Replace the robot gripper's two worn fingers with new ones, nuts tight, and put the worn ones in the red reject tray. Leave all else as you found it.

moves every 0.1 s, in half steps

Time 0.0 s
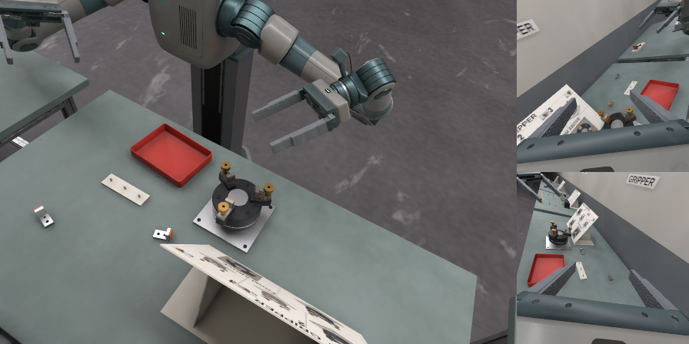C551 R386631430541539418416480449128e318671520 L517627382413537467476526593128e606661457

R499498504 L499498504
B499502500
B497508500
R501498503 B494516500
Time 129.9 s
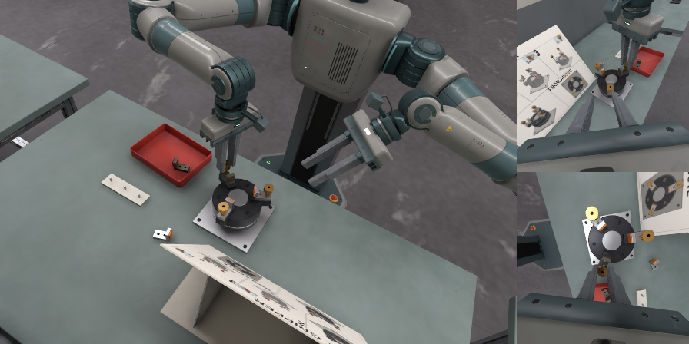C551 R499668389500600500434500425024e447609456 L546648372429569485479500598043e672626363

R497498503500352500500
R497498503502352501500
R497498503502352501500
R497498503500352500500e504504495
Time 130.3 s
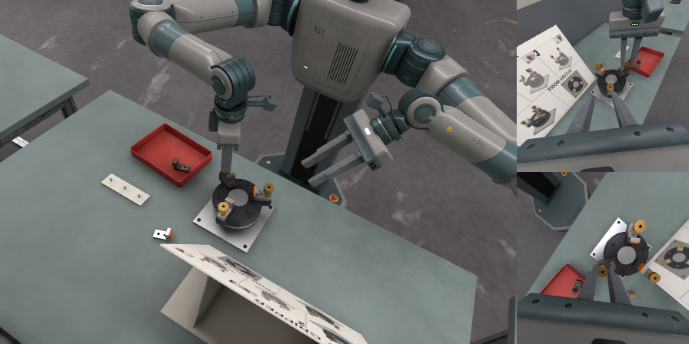C551 R499668389500600500512500401024e447612456 L546648372429569485479500598043e672626363

R497498503500352500500
R497498503499352502500
R497498503499352502500
R497498503499354502500
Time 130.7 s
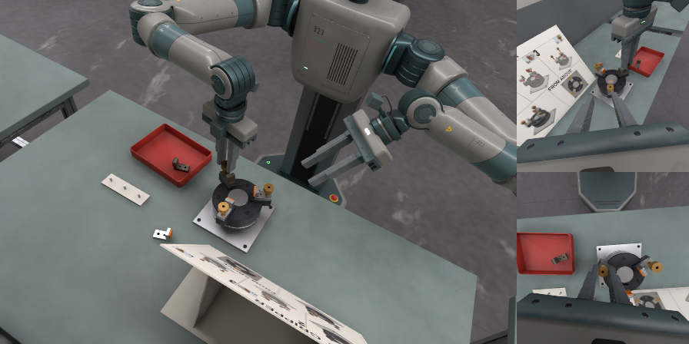C551 R499668390500600500581500442024e447613456 L546648372429569485479500598043e672626363

R497498501499354502500
R497496501499352502500
R497498501500376500500
R497498501499420502500
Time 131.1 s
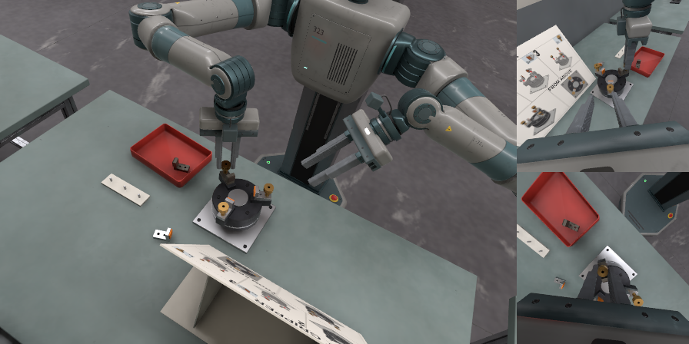C551 R499668390500600500598500518024e447615456 L546648372429569485479500598043e672626363

hold
hold
hold
hold
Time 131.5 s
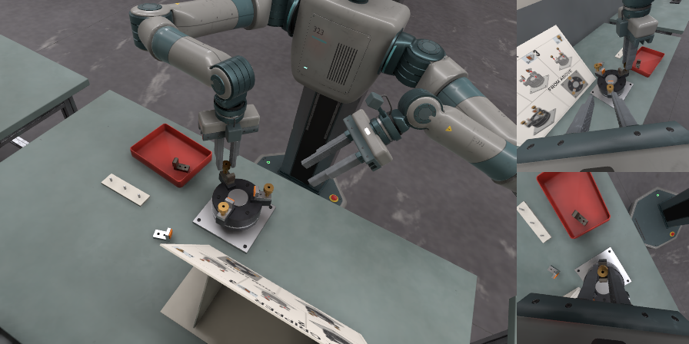C551 R499668390500600500594500535024e447615455 L546648372429569485479500598043e672626363

R497498501499502502510
R497498501499502502509
hold
R501498503500500500500
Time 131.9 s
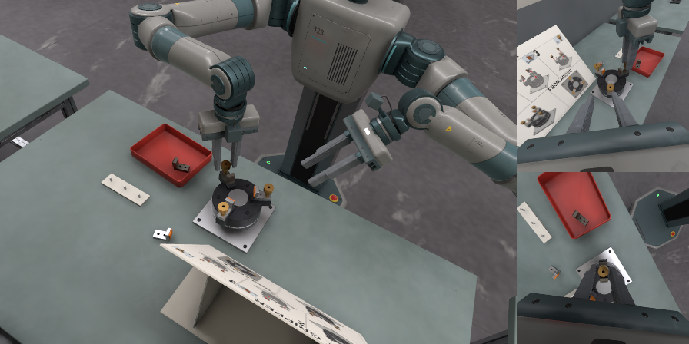C551 R498668389500600500594500534033e447615455 L546648372429569485479500598043e672626363

R501498503500508500500
R501498503500546500500
R499498504500590500500
R499498504500624500500
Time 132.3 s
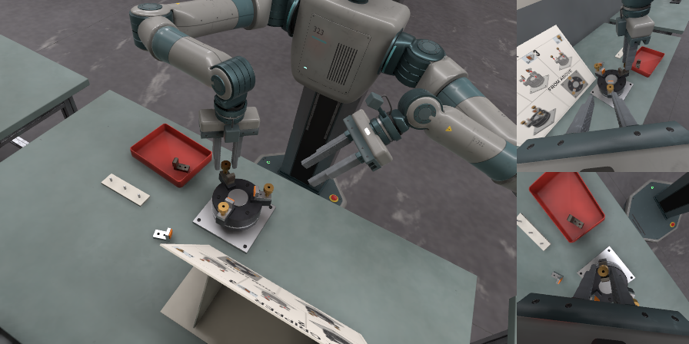C551 R498668389499600500599500514033e447614455 L546648372429569485479500598043e672626363

R499498504498638499500
R501498503498644499500e499490502
R501498503498646499500
R501498503500646500500
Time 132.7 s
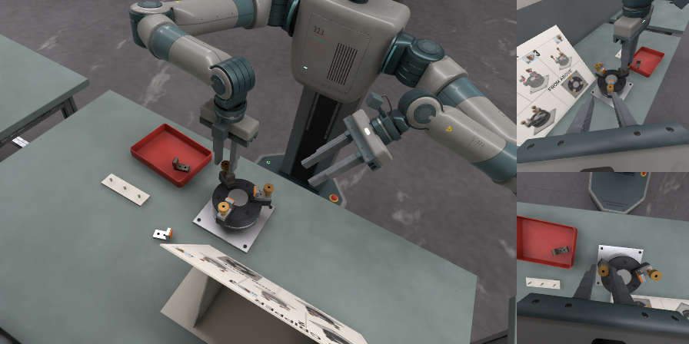C551 R499668389500600500580500439033e447613456 L546648372429569485479500598043e672626363

R499498504500646500500
R499498504500646500500
R499498504498646499500
R499498502498646499500e499486504
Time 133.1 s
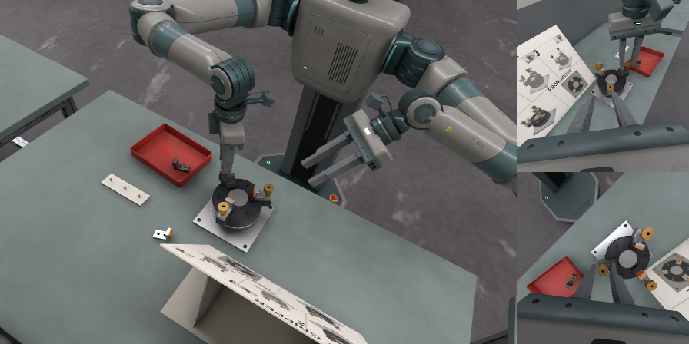C551 R498668389499600500510500400033e447611456 L546648372429569485479500598043e672626363

R499498502498646499500
R499498502500646500500
R499498504500646500500
R501498503500646500500
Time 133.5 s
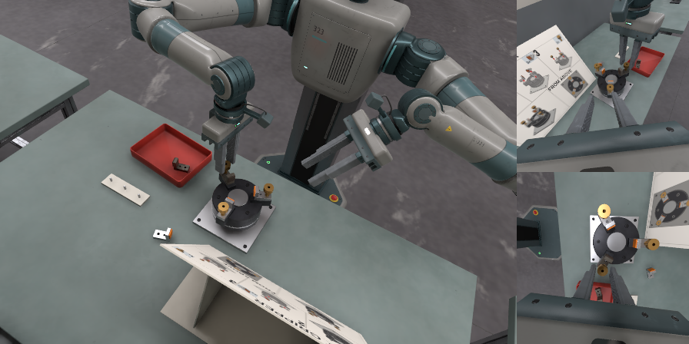C551 R498668389500600500433500425033e447609456 L546648372429569485479500598043e672626363

R501498503498646499500
R500498504497646501500
R499498504499638502500
R499498504500600500500e502488501
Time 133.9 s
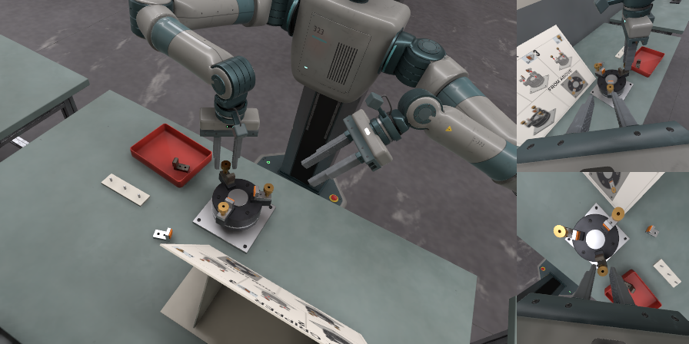C551 R499668390499600500400499497033e447607456 L546648372429569485479500598043e672626363

R499498502500556500500
hold
R499500502500508500467
hold
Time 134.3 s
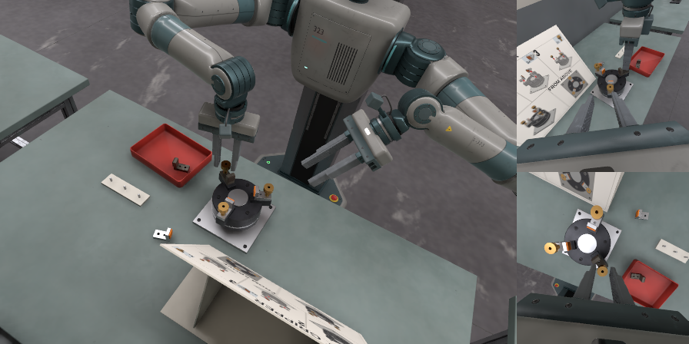C551 R498668389499600500402499522027e447606457 L546648372429569485479500598043e672626363

hold
R499498504
R499498504500492500500
R499498504500452500500
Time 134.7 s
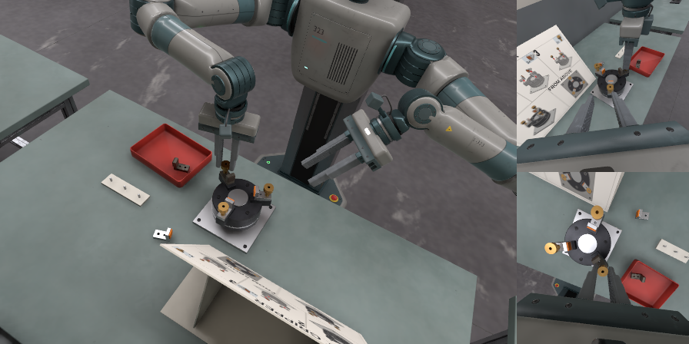C551 R499668389500600500402499520024e447606456 L546648372429569485479500598043e672626363

R499498504500408500500
R499498504500374500500
R499498504500360500500
R499498504500354500500
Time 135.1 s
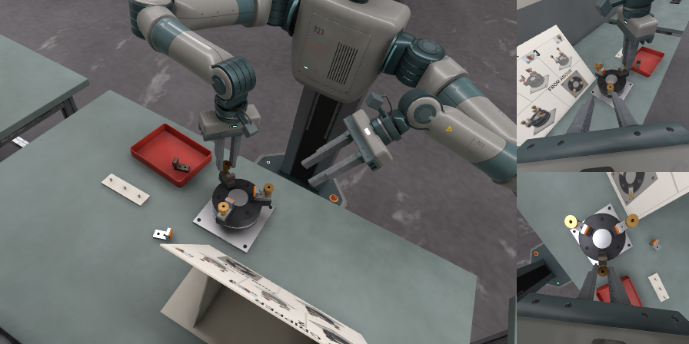C551 R499668389499600500411499454024e447608456 L546648372429569485479500598043e672626363

R499498504500352500500
R499498504500352500500
R497498503502352501500e501512496
R497498503502352501500
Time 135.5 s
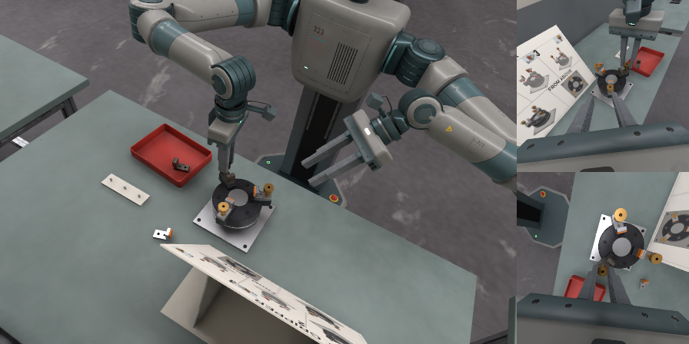C551 R499668389500600500474500403024e447610456 L546648372429569485479500598043e672626363

R497498503502352501500
R497498503502354501500
R497498503502354501500
R497498503502352501500
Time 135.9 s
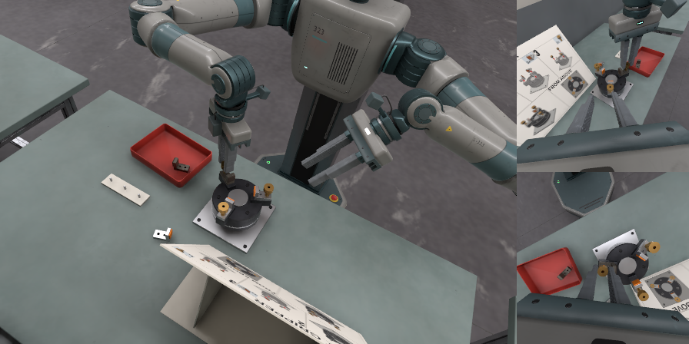C551 R499668389500600500554500416024e446612456 L546648372429569485479500598043e672626363

R497498503502352501500
R497496503502352501500e504504495
R497494503501352503500
R497494501499352502500
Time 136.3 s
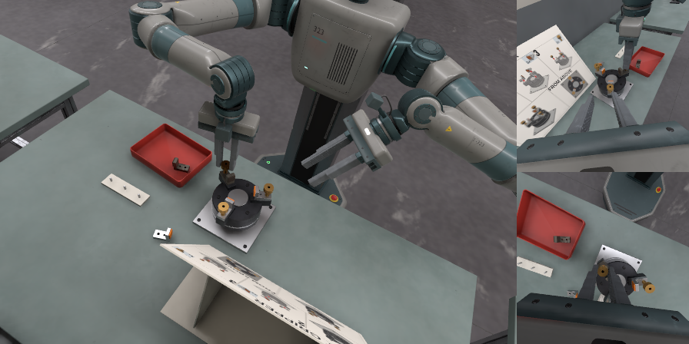C551 R499668390500600500599500484024e447614456 L546648372429569485479500598043e672626363

R497492501499360502500
R497492501499398502500
hold
hold
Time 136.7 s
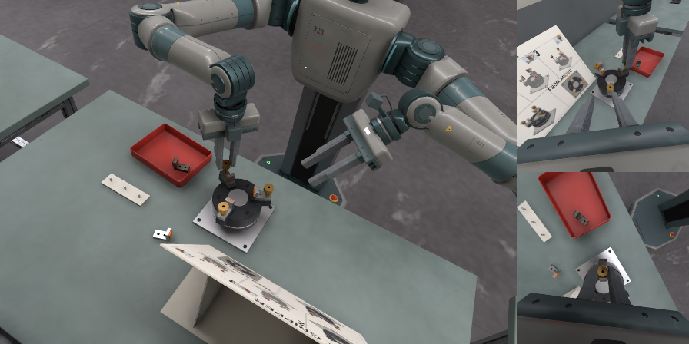C551 R499667389500600500593500537024e447614455 L546648372429569485479500598043e672626363

hold
R499498504500498500500
hold
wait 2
R499492502
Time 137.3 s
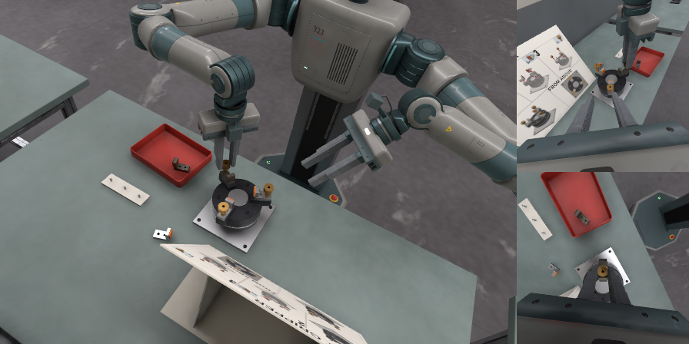C551 R499667389500600500592500538024e447615455 L546648372429569485479500598043e672626363

R499484502 L496498505
R499474502 L478500509497496501500
R499466504 L455504517497490501500
R493454506497502501500 L426508526497484501500
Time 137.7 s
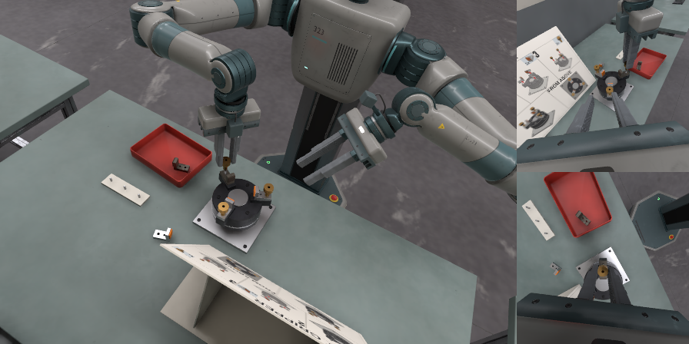C551 R498663389500600500592500538024e447613455 L542649373429569482476501597043e668626362

R482444513493504502500 L405512533499478502500
R454444526482510502500 L390514538499474504500
R425452540471518502500 L382514541498472506479
R402464551461524500500 L379514542495472507500
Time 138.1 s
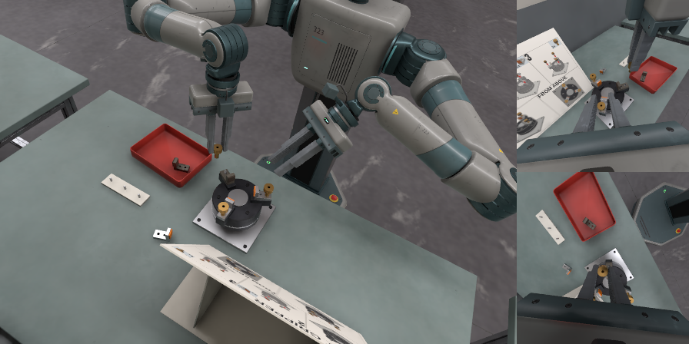C551 R491655393498599490595505532024e442609462 L524651378431567472463500593022e644628355

R391474557457526501500 L379516542495472507500
R386482560454526498500e416524663 L394530537495476507500
R386484560454526498500 L412544531498480506500
R386484560455526496500 L444554519498486506500
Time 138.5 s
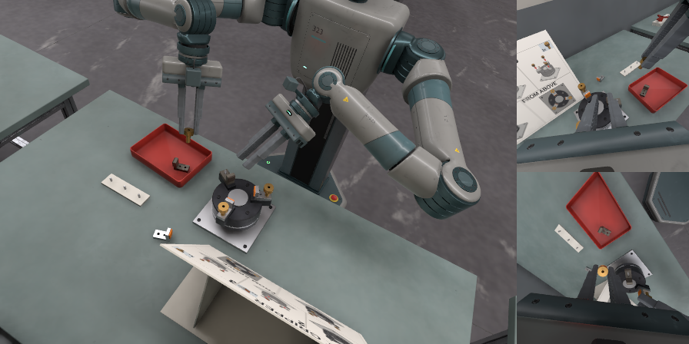C551 R472652402495593465598511515024e428612488 L507657384434565462451501587022e617631356

R388484560453526495500 L470550512
R386484560453526493500 L490534505
R388482560452524493500
R391482557454522491500
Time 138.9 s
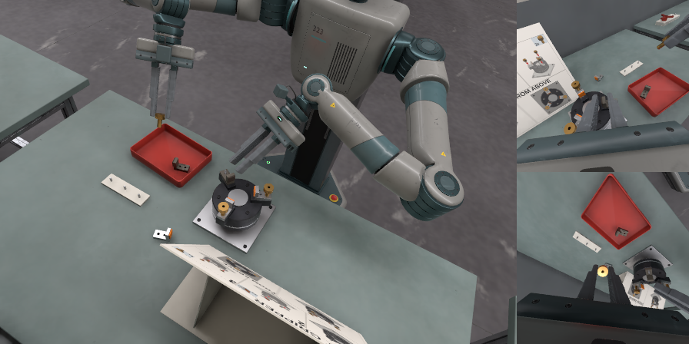C551 R453650412492581442600508498024e421619519 L504663385434564460449500586022e611637357

R401482555456520492500
R417484546464516493500 L504500501
R438486534472512494500
R464492521
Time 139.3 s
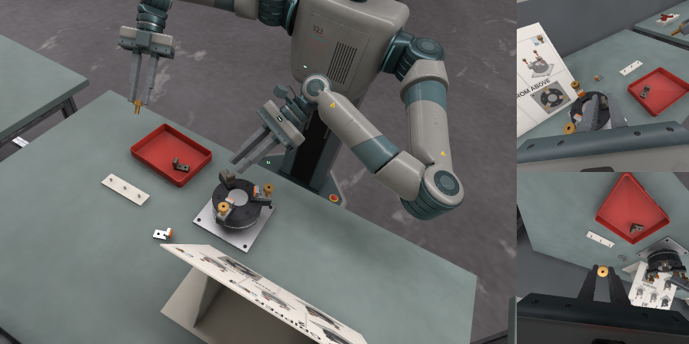C551 R439648419490569428599503488024e423623544 L504663385434563460449500586022e611637357

R483494511492504499500
hold
hold
L502498501
hold
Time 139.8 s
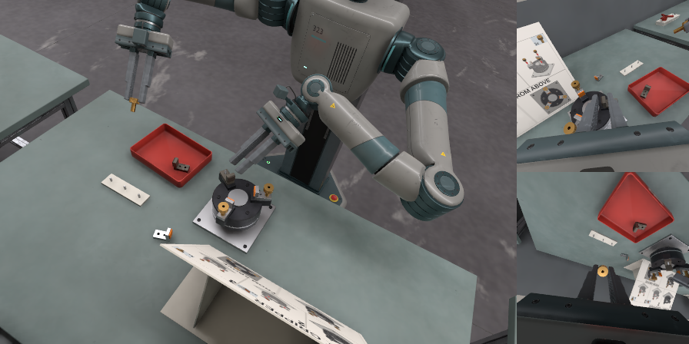C551 R438648420489567427599502487024e424624549 L504663385434564460449500586022e612637357

hold
R504498500
R507498498 L504498500
R508498496 L507498498
R507496498
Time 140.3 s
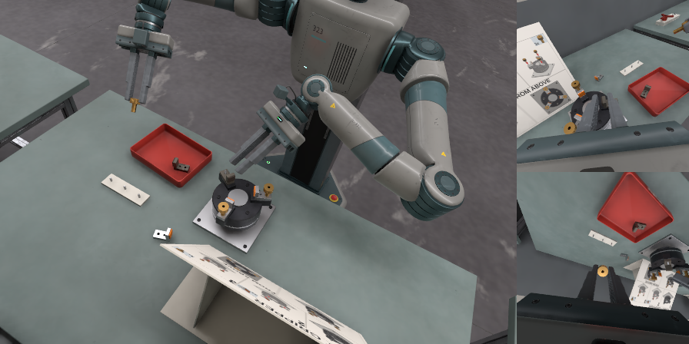C551 R438648420489567427599502487024e423624548 L505663385434564460449500586022e612637357

hold
hold
hold
L495512496
L489526494500498500500
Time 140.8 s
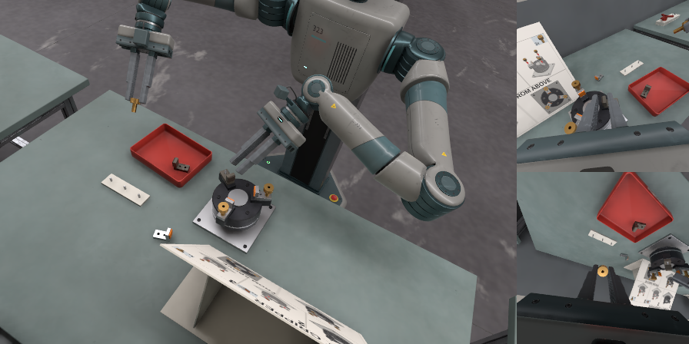C551 R438648420489567427599502487024e423624548 L505663384434564460449500586022e612637357

L485538490
L484540492
L486534493
L489526494
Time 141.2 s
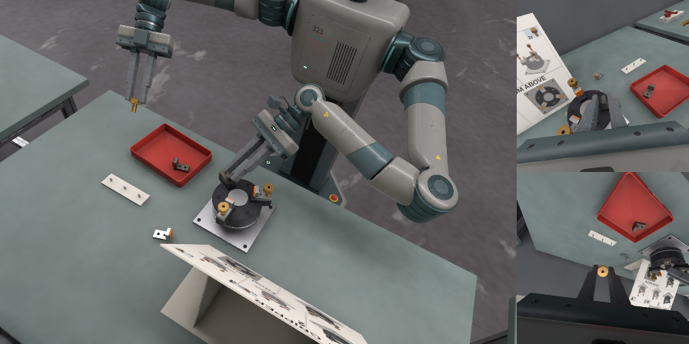C551 R438648420489567427599502487024e423624548 L502670383434564460448500585022e611641358

L495516496
hold
hold
L502498501502500501478
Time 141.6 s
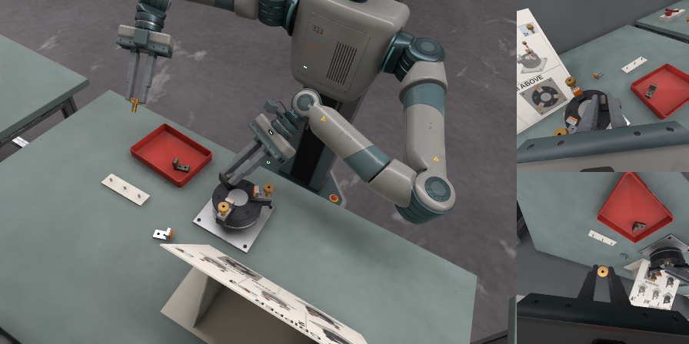C551 R438648420489567427599502487024e423624548 L501672382434564460448500586022e611643358

hold
hold
hold
L504498501
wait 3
L502490501
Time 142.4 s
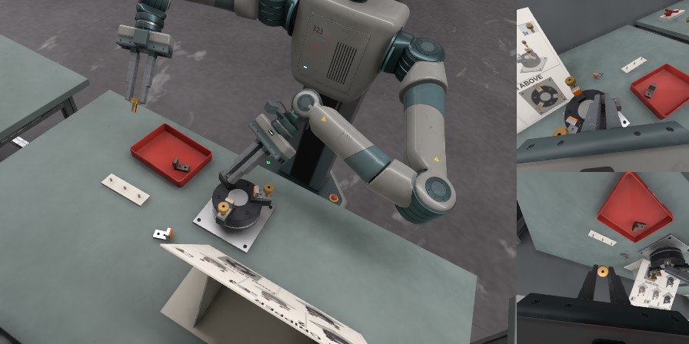C551 R438648420489567427599502487024e423624548 L501672382434564460448500585011e611643358

L502480501
L502464501
L504454501
L501440503
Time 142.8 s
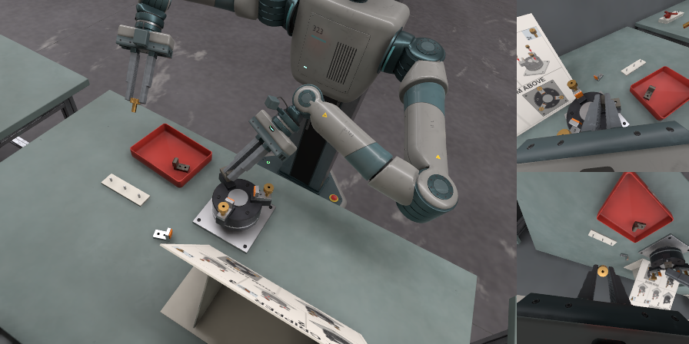C551 R438648420489567427599502487024e423624548 L501668382434564460448500585011e611640358

L495430507500502500500
L473428526500506500500
L448436549500510500500e432462511
L423464569500514500500e409480521
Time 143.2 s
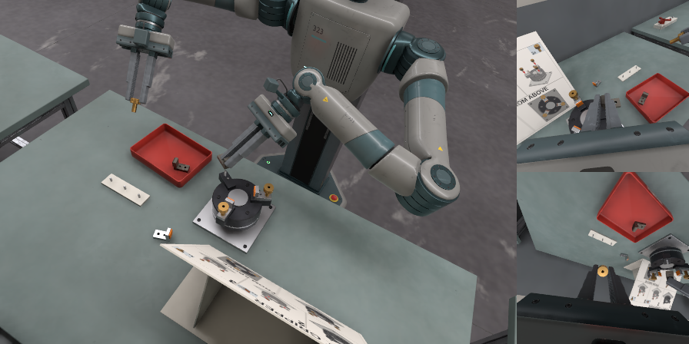C551 R439647420489567427599502487024e423624548 L497657385433564462450500587011e605632358

Re500496500 L405496582500518500500e399500530
L399528586500520500500e404522534
L402550585500520500500e408538540
L407564583500520500500
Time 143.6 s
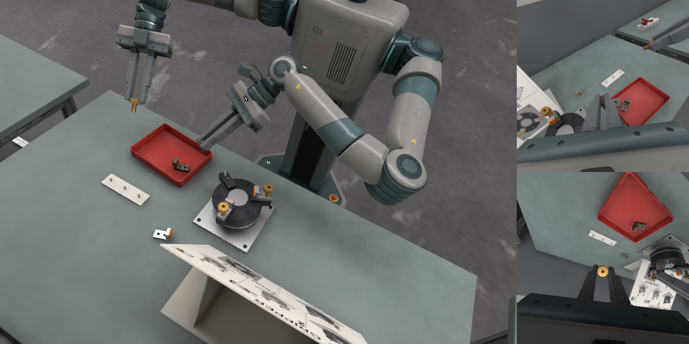C551 R438648420489567427599502487024e423623548 L481659399430565469459500591011e589633363

L410572581499518502500
L410574581499518502500
L410576581499518502500
L414574577499518502500
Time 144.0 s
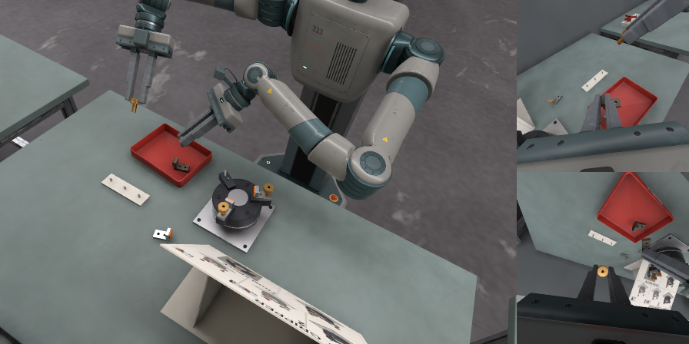C551 R438648420489567427599502487024e423623548 L465671412428565476469500595011e576641371

L420570570499518502500
L438558558500514504500
L454544543500510504500e470542534
L473528526
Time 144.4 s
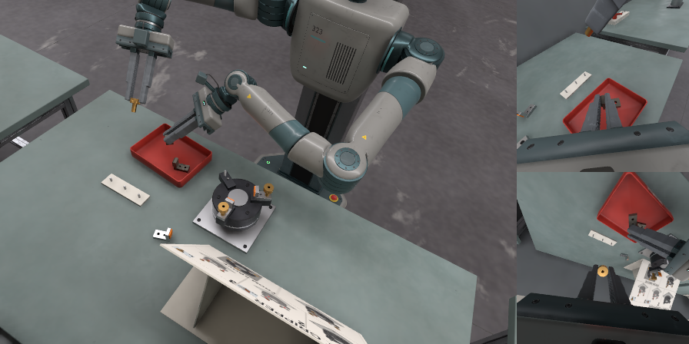C551 R438648420489567427599502487024e423623548 L453682422425564482477500597011e567647378

L489512513499504502500
L498504506500502500500
hold
hold
hold
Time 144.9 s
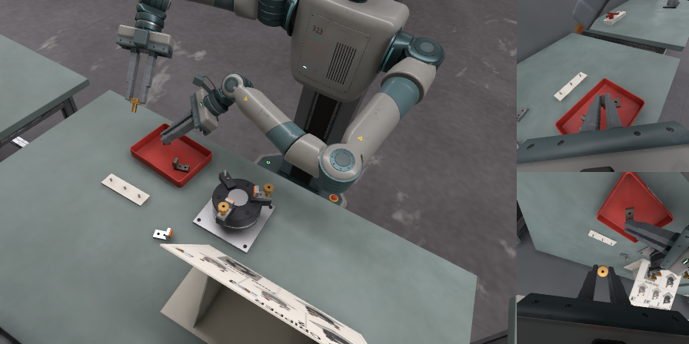C551 R438648420489567427599502487024e423623548 L452684423425564483478500598011e566649380

L502518501
L503538499
L503556499
L504556500
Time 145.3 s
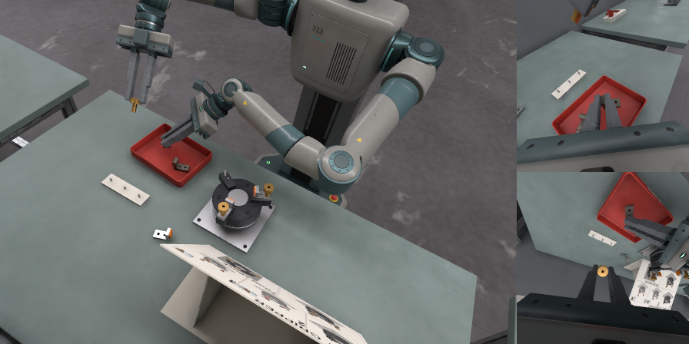C551 R438648420489567427599502487024e423623548 L452688423425564483478500598011e567652380

L504546501
L504532501
L502518501
hold
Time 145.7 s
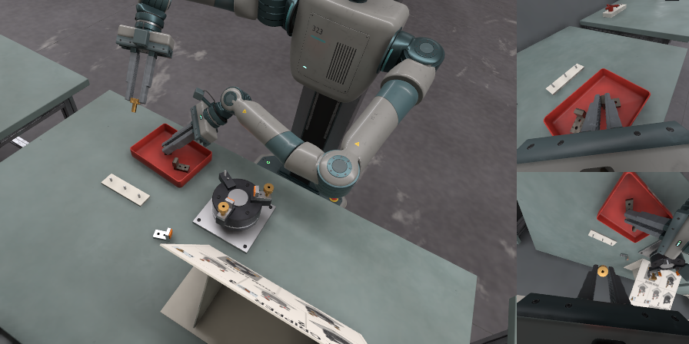C551 R438648420489567427599502487024e423623548 L452695423425564483478500598011e568656381

hold
hold
L504500501500500500511
hold
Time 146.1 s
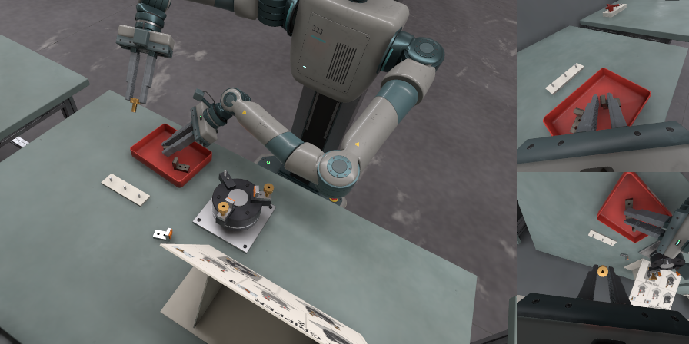C551 R438648420489567427599502487024e423623548 L452696423425564483478500598022e568656381

hold
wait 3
L502470501
L503444499
L505424493503496499500
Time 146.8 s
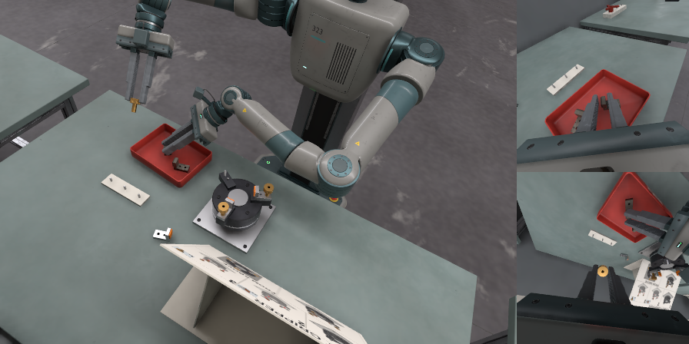C551 R438648420489567427599502487024e423623548 L452692423425564483478500598022e568654381

L506424483503492497500
L512436451510478491500
L520452418515462484500e491460495
L527472388518448479500
